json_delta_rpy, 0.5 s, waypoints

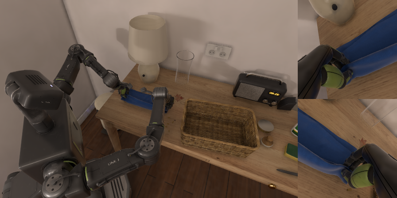R 569 109 44, -7 -7 -99, 71 70 -10, 0, tips 19 46 121, 21 61 126, 3 55 124, -12 52 122, -27 54 109. L 385 285 43, -7 -8 -99, -65 -75 11, 0, tips 19 -48 120, 22 -62 126, 3 -55 124, -13 -52 122, -28 -54 109. Camera 263 -506 863, 23 64 -73, 93 -36 -3

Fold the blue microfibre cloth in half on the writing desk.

{"right": {"position": {"x": 26.3, "y": 27.7, "z": 54.7}, "rotation": {"roll": 13.4, "pitch": -13.1, "yaw": -1.5}, "thumb": {"thumb_x": 1.0, "thumb_y": 28.8, "thumb_z": -17.0}, "index": {"index_x": -1.9, "index_y": -27.5, "index_z": -11.8}, "middle": {"middle_x": 0.9, "middle_y": -8.6, "middle_z": -4.3}, "ring": {"ring_x": 0.0, "ring_y": -1.0, "ring_z": 0.0}, "little": {"little_x": 0.0, "little_y": -1.0, "little_z": 0.0}}, "left": {"position": {"x": 28.1, "y": 27.3, "z": 54.0}, "rotation": {"roll": 14.5, "pitch": -12.4, "yaw": -1.7}, "thumb": {"thumb_x": 1.6, "thumb_y": -25.9, "thumb_z": -15.3}, "index": {"index_x": -2.4, "index_y": 25.8, "index_z": -11.3}, "middle": {"middle_x": 1.0, "middle_y": 8.0, "middle_z": -4.0}, "ring": {"ring_x": 0.0, "ring_y": -0.8, "ring_z": 0.0}, "little": {"little_x": 0.1, "little_y": 0.0, "little_z": 0.0}}}
